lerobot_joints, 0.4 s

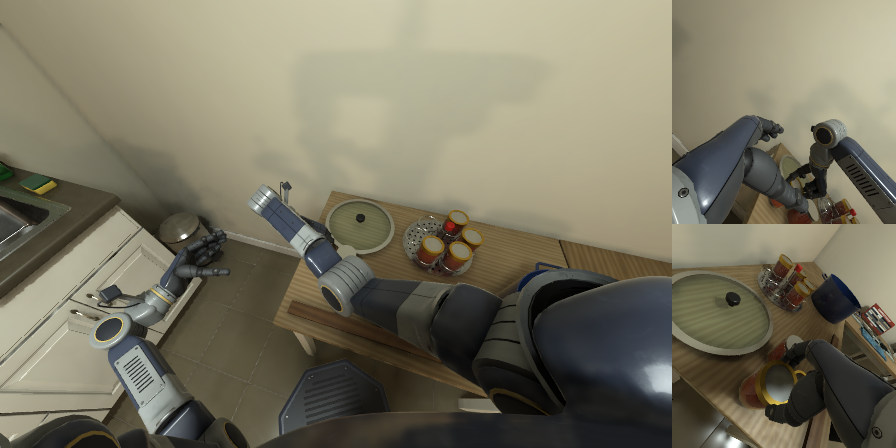R joints -33 54 6 34 -31 -115 133, 515 -43 117, 0 0 -100, -31 -95 0, 63, tips 16 8 124, 24 86 125, 6 85 125, -10 43 56, -22 42 51. L joints 18 0 19 95 86 -80 3, 453 195 255, 17 -98 -7, -98 -17 0, 96, tips 15 12 123, 21 -106 124, 4 -106 125, -12 -107 121, -27 -103 103. Torso joints 689. Base. Camera 107 -16 743, 60 -14 -79, -23 -97 0
{"right_j1.pos": -33.5, "right_j2.pos": 54.1, "right_j3.pos": 6.3, "right_j4.pos": 33.9, "right_j5.pos": -31.1, "right_j6.pos": -114.5, "right_j7.pos": 132.7, "right_grip.pos": 65, "right_thumb_x.pos": 15.9, "right_thumb_y.pos": 8.2, "right_thumb_z.pos": 124.5, "right_index_x.pos": 24.2, "right_index_y.pos": 86.5, "right_index_z.pos": 125.3, "right_middle_x.pos": 6.3, "right_middle_y.pos": 85.3, "right_middle_z.pos": 125.5, "right_ring_x.pos": -9.8, "right_ring_y.pos": 43.0, "right_ring_z.pos": 56.1, "right_little_x.pos": -22.2, "right_little_y.pos": 42.1, "right_little_z.pos": 50.9, "left_j1.pos": 18.1, "left_j2.pos": 0.4, "left_j3.pos": 19.1, "left_j4.pos": 94.8, "left_j5.pos": 85.8, "left_j6.pos": -80.4, "left_j7.pos": 3.2, "left_grip.pos": 100, "left_thumb_x.pos": 15.0, "left_thumb_y.pos": 12.1, "left_thumb_z.pos": 123.0, "left_index_x.pos": 20.9, "left_index_y.pos": -105.8, "left_index_z.pos": 124.2, "left_middle_x.pos": 3.9, "left_middle_y.pos": -106.4, "left_middle_z.pos": 125.4, "left_ring_x.pos": -12.5, "left_ring_y.pos": -106.8, "left_ring_z.pos": 121.3, "left_little_x.pos": -27.5, "left_little_y.pos": -102.8, "left_little_z.pos": 103.1, "t1.pos": 688.8, "forward.pos": 0.0, "left.pos": 0.0, "turn_left.pos": 0.0}

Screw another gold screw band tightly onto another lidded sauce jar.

{"right_j1.pos": -34.4, "right_j2.pos": 54.3, "right_j3.pos": 8.8, "right_j4.pos": 35.5, "right_j5.pos": -33.8, "right_j6.pos": -115.6, "right_j7.pos": 131.4, "right_grip.pos": 50, "right_thumb_x.pos": 18.0, "right_thumb_y.pos": 44.0, "right_thumb_z.pos": 117.5, "right_index_x.pos": 22.0, "right_index_y.pos": 67.7, "right_index_z.pos": 123.6, "right_middle_x.pos": 6.5, "right_middle_y.pos": 69.4, "right_middle_z.pos": 122.1, "right_ring_x.pos": -10.0, "right_ring_y.pos": 42.4, "right_ring_z.pos": 55.9, "right_little_x.pos": -21.7, "right_little_y.pos": 41.7, "right_little_z.pos": 50.9, "left_j1.pos": 18.1, "left_j2.pos": 0.4, "left_j3.pos": 19.1, "left_j4.pos": 94.9, "left_j5.pos": 85.9, "left_j6.pos": -80.5, "left_j7.pos": 3.2, "left_grip.pos": 100, "left_thumb_x.pos": 15.4, "left_thumb_y.pos": 11.8, "left_thumb_z.pos": 123.1, "left_index_x.pos": 20.7, "left_index_y.pos": -105.2, "left_index_z.pos": 124.2, "left_middle_x.pos": 4.0, "left_middle_y.pos": -105.7, "left_middle_z.pos": 125.2, "left_ring_x.pos": -12.5, "left_ring_y.pos": -107.3, "left_ring_z.pos": 121.2, "left_little_x.pos": -27.8, "left_little_y.pos": -104.1, "left_little_z.pos": 102.5, "t1.pos": 688.5, "forward.pos": 0.1, "left.pos": 0.0, "turn_left.pos": 0.0}
